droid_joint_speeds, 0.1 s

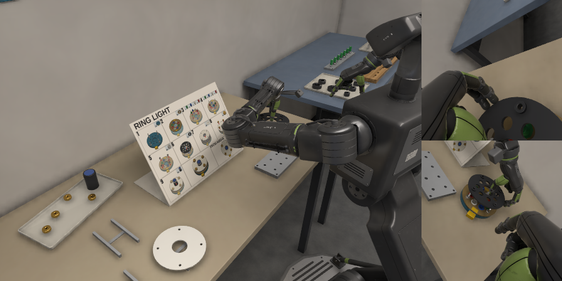R joints 89 85 -66 137 102 -68 10, 328 -231 1040, 0 2 -100, 71 71 1, 72, tips 15 -12 123, 15 105 124, 7 44 75, -10 40 66, -21 39 60. L joints 73 20 -75 92 54 -62 26, 544 -43 918, 10 -3 -99, -71 70 -9, 49, tips 15 -14 124, 24 -78 125, 6 -78 126, -10 -42 57, -22 -42 52. Torso joints 386. Base. Camera -365 853 1614, 71 -44 -55, -54 -84 -2

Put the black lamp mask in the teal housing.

[0.00, 0.00, 0.00, 0.00, 0.00, 0.00, 0.00, 0.25, 0.000, 0.000, 0.000, 0.000, 0.000, 0.000, 0.000, 0.000, 0.000, 0.000, 0.000, 0.000, 0.000, 0.000, 0.000, -0.02, -0.02, -0.01, 0.02, -0.05, 0.00, 0.04, 0.65, 0.000, 0.000, 0.000, 0.000, 0.000, 0.000, 0.000, 0.000, 0.000, 0.000, 0.000, 0.000, 0.000, 0.000, 0.000, 0.000, 0.000, 0.000, 0.00]
